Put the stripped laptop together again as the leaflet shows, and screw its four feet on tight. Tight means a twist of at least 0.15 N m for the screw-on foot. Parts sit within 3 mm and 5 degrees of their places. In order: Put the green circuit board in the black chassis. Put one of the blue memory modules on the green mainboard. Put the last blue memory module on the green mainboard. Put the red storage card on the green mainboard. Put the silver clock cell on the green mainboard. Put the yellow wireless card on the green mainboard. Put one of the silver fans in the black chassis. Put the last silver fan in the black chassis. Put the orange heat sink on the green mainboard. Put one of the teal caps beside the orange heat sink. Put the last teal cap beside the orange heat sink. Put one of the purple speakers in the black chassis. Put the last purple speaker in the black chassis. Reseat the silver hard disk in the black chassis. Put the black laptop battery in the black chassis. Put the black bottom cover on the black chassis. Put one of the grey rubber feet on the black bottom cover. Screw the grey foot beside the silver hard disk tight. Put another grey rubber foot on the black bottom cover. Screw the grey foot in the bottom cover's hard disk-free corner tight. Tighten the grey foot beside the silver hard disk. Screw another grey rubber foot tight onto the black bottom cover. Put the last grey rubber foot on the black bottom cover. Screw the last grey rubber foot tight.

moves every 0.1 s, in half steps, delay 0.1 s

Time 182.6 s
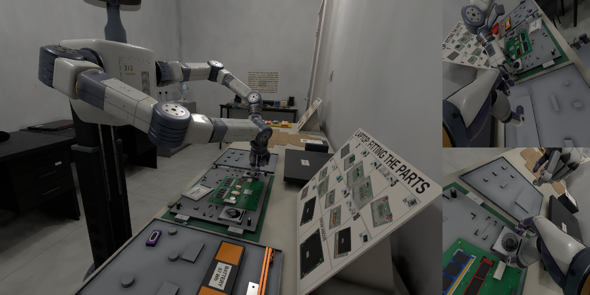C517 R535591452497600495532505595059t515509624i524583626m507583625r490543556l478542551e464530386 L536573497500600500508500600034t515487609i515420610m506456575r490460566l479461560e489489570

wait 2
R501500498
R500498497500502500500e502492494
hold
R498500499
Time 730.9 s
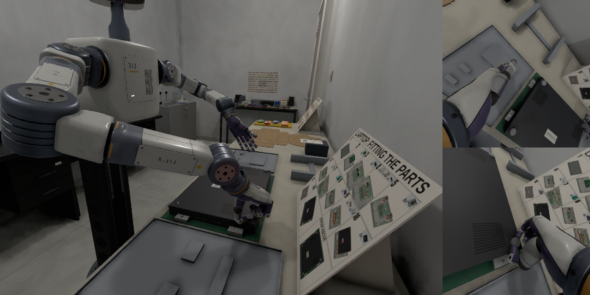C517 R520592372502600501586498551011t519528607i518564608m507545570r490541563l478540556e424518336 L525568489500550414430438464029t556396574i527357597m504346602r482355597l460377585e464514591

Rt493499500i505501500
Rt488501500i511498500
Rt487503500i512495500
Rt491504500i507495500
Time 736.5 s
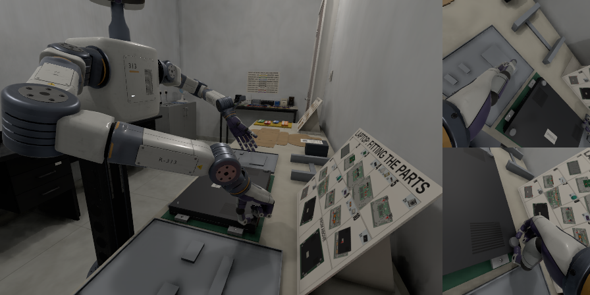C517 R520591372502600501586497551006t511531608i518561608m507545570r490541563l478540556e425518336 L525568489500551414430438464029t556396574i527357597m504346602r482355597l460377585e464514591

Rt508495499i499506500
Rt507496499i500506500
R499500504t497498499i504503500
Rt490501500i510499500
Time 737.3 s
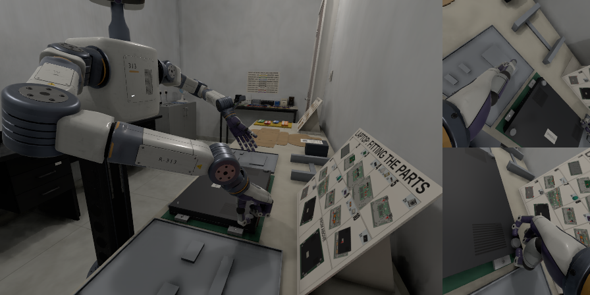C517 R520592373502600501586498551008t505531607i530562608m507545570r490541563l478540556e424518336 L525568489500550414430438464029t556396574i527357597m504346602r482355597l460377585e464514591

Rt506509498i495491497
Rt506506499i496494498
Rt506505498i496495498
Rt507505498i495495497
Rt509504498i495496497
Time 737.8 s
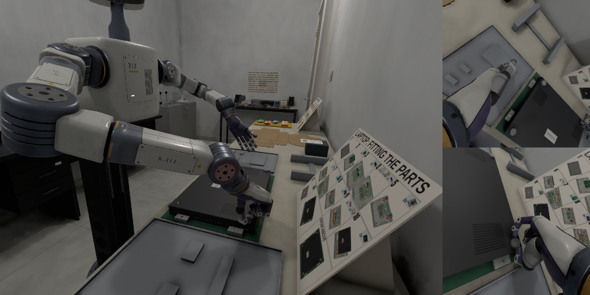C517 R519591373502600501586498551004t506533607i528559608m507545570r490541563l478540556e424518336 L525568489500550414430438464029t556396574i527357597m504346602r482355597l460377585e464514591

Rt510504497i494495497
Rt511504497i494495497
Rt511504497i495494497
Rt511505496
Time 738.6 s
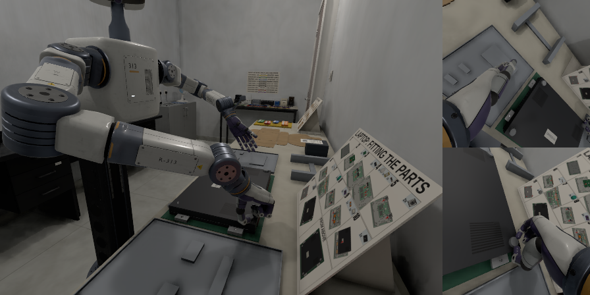C517 R520591372502600501586497551008t514530607i518562608m507545570r490541563l478540556e424518336 L525568489500550414430438464029t556396574i527357597m504346602r482355597l460377585e464514591

Rt500498500i502504500
Rt492500500i508500500
Rt487502500i512496500
Rt487503500i510495500
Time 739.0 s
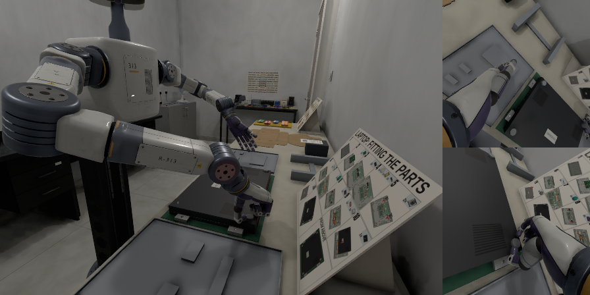C517 R520591373502600501586498551013t514527607i523567608m507545570r490541563l478540556e424518336 L525568489500550414430438464029t556396574i527357597m504346602r482355597l460377585e464514591

Rt494504500i504495500
Rt501507499i498493498
Rt505509498i495491497
Rt506507499
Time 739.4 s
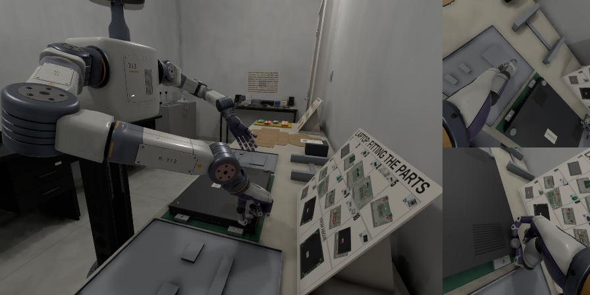C517 R520591373502600501586498551004t506532607i529559607m507545570r490541563l478540556e424518336 L525568489500550414430438464029t556396574i527357597m504346602r482355597l460377585e464514591

Ri496495498
Rt507505498
Rt508504497i495496497
Rt510504497i495496497
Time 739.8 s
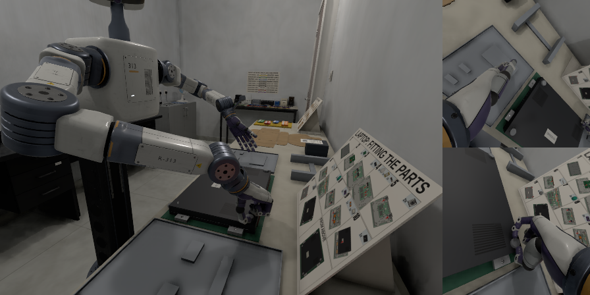C517 R520591373502600501586498551004t506533607i527559608m507545570r490541563l478540556e424518336 L524568489500550414430438464029t556396574i527357597m504346602r482355597l460377585e464514591

Rt511504497i494495497
Rt511504497i495494497
Rt511504497i496494497
Ri497494497
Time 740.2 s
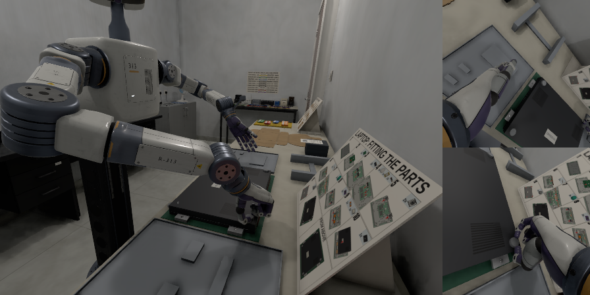C517 R520591372502600501586497551005t510533607i521562608m507545570r490541563l478540556e424518336 L525568489500550414430438464029t556396574i527357597m504346602r482355597l460377585e464514591

Rt508497500i497501500
Rt508496499i498504500
Rt508495499i500506500
Rt502497500i501504500
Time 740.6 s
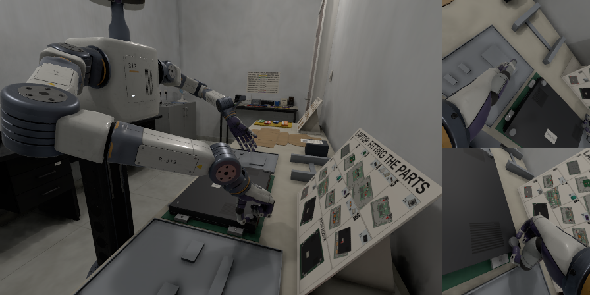C517 R520591372502600501586498551011t517529607i518564608m507545570r490541563l478540556e424518336 L525568489500550414430438464029t556396574i527357597m504346602r482355597l460377585e464514591

Rt494499500i506501500
Rt488501500i510498500
Rt487503500i511496500
Rt492504500i507495500
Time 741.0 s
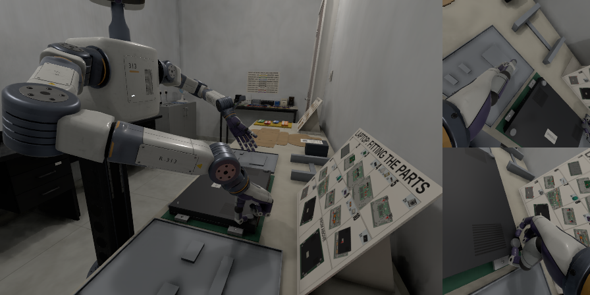C517 R520591373502600501586498551013t510527607i526566608m507545570r490541563l478540556e424518336 L525568489500550414430438464029t556396574i527357597m504346602r482355597l460377585e464514591

Rt499506500i501494499
Rt504508499i496492498
Rt506509498i495491497
Rt506506498i496495498
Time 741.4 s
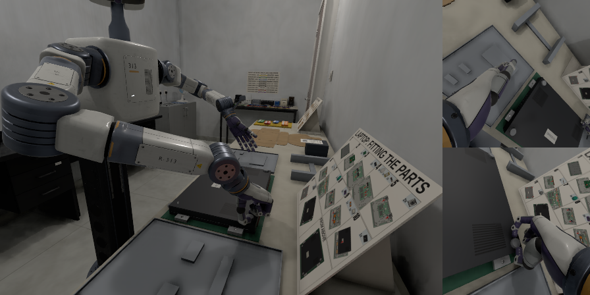C517 R520591372502600501586498551004t506533607i528559608m507545570r490541563l478540556e424518336 L525568489500550414430438464029t556396574i527357597m504346602r482355597l460377585e464514591

hold
Rt507505497i495495497
Rt509505497i495496497
Rt510504497i494495497
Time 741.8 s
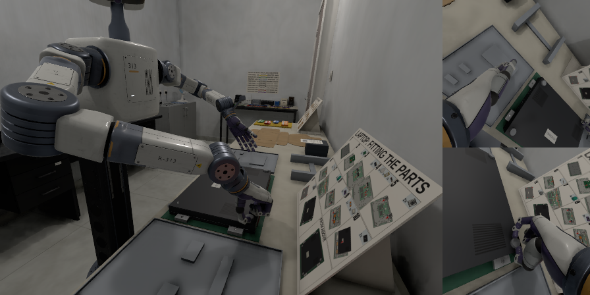C517 R519591373502600501586498551005t506533607i526560609m507545570r490541563l478540556e424518336 L524568489500550414430438464029t556396574i527357597m504346602r482355597l460377585e464514591

Rt511504497i494495497
Rt511505496
Rt511505497i498494497
Ri499494497
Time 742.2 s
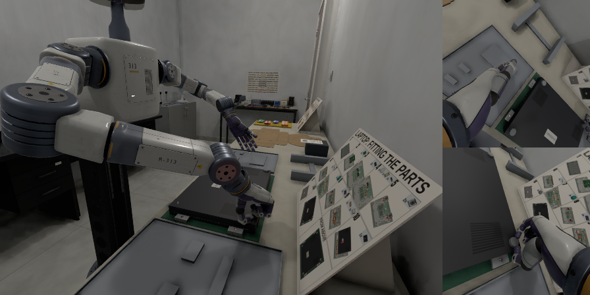C517 R520591371502600501586497551006t511532607i519561608m507545570r490541563l478540556e424518336 L525568489500551414430438464029t556396574i527357597m504346602r482355597l460377585e464514591

Rt507503498i499496498
Rt507499498i499501499
Rt508495499i499506500
hold
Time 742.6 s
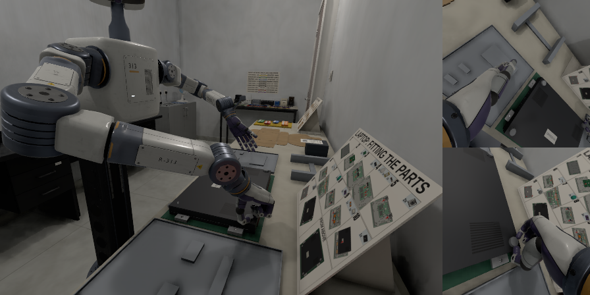C517 R520591372502600501586498551010t516529607i518564608m507545570r490541563l478540556e424518336 L525568489500550414430438464029t556396574i527357597m504346602r482355597l460377585e464514591

Rt503497500
Rt500499500
Rt499500500i501500500
Rt501500500i500499500
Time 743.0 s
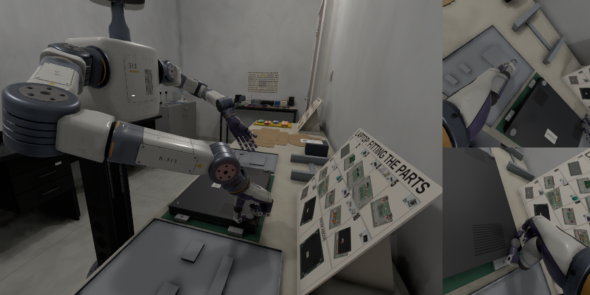C517 R520591373502600501586498551014t519526607i517567608m507545570r490541563l478540556e424518336 L525568489500550414430438464029t556396574i527357597m504346602r482355597l460377585e464514591

Rt499500500i500501500m500499502r500500501l500500501
Rt498499500m500499504r500499503l501499503
hold
Rt498497500i499503500r500500502l500500502
Rr500500501l500500501
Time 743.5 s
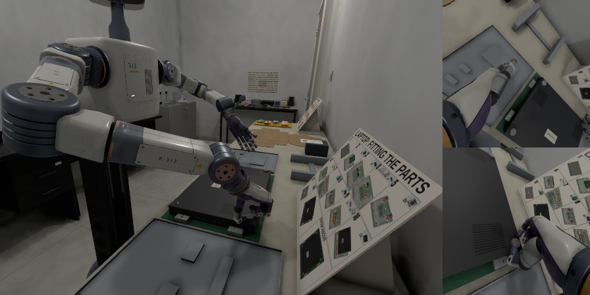C517 R520591373502600501586498551015t518526607i517568608m507544574r490540565l479539559e424518336 L525568489500550414430438464029t556396574i527357597m504346602r482355597l460377585e464514591

hold
hold
R499502502
hold
hold
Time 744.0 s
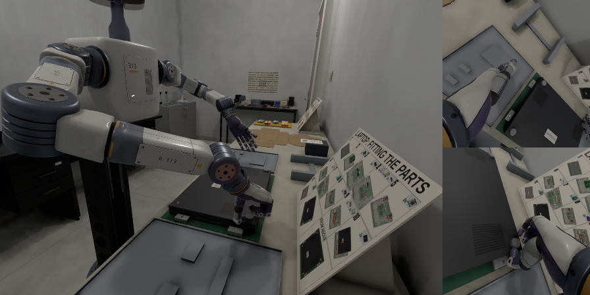C517 R520592373502600501586498551019t517523607i517571608m507544574r490540566l479539560e424518336 L525568489500550414430438464029t556396574i527357597m504346602r482355597l460377585e464514591

hold
R500502500
hold
R500502500
R498502499
hold
R500504500
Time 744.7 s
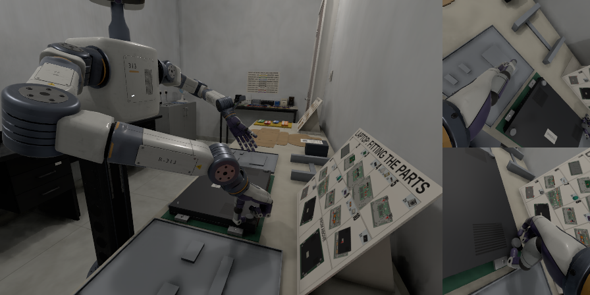C517 R519592373502600501586498551019t517523606i517571608m507544574r490540566l479539560e424518336 L525568489500550414430438464029t556396574i527357597m504346602r482355597l460377585e464514591

Ri500500499
R500500500
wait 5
Rt501504500i500497501
Rt501505500i501496501
Ri501495500
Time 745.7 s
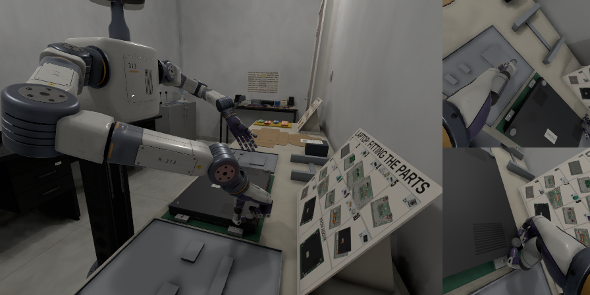C517 R519592373502600501586498551016t517525606i517569608m507544574r490540566l479539560e424518336 L525568489500550414430438464029t556396574i527357597m504346602r482355597l460377585e464514591

Ri500495500
Ri500495500
Rt499496500i500495500
R500502500t500499499i500499499
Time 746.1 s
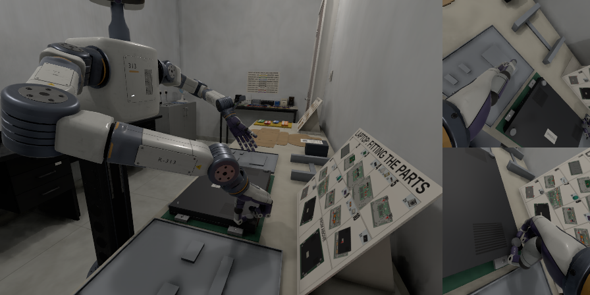C517 R520592373502600501586498551012t517526606i518563608m507544574r490540566l479539560e424518336 L525568489500550414430438464029t556396574i527357597m504346602r482355597l460377585e464514591

Rt500502499i501497498m500500499r500500499l500500499
R498504499t501506498i501495497m500500497r500500497l500500497
Rt500506498i501494497l501500497
R500504500t500506498i501493497m500500497r500500497
R500504500m500500497r500500497l501501497
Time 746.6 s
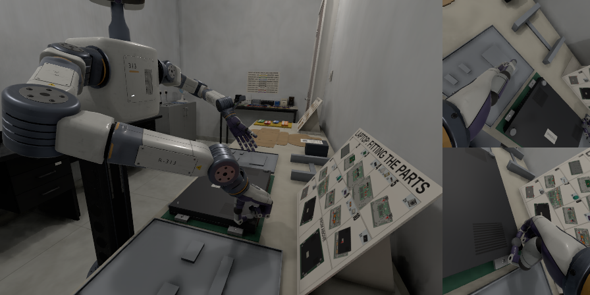C517 R519592373502600501586498551009t517529606i518563607m507544571r490540563l479539557e424518336 L525568489500550414430438464029t556396574i527357597m504346602r482355597l460377585e464514591

Rm500500497r500500497
Rm500500497r500500497l500500498
Rm500500497r500500497l500500498
hold
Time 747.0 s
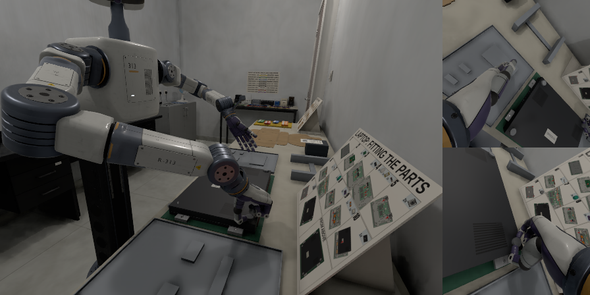C517 R519592373502600501586498551009t517530606i518563607m507544567r490540560l479540554e424518336 L524568489500550414430438464029t556396574i527357597m504346602r482355597l460377585e464514591

Rm500500497r500501498l500501498
hold
R500504500
Rm500501499r499501499l500501499
